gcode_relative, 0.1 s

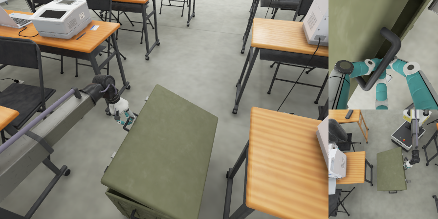R 752 451 630, 20 -20 -96, -68 68 -28, 0, tips 0 -11 142, 5 -2 143, -5 -2 143. Camera 690 -159 1352, 27 62 -74, 90 -43 -4

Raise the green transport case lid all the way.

G91 G1 X1.1 Y-0.9 Z4.3 A0.1 B0.1 C0.0 S31.4
